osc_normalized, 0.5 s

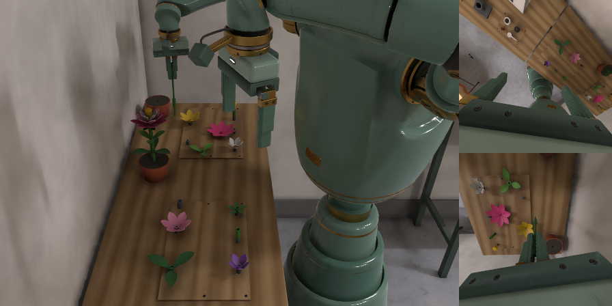R 304 -577 227, 0 0 -100, 97 -23 0, 5. L 436 180 487, 0 0 -100, 0 -100 0, 110. Base. Camera 736 739 858, -36 -74 -56, -90 43 1

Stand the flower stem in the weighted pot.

[-0.036, -0.708, 0.001, 0.010, 0.000, -0.215, 0.96, 0.000, 0.000, 0.000, 0.000, 0.000, 0.000, -1.00, 0.000, 0.000, 0.000]
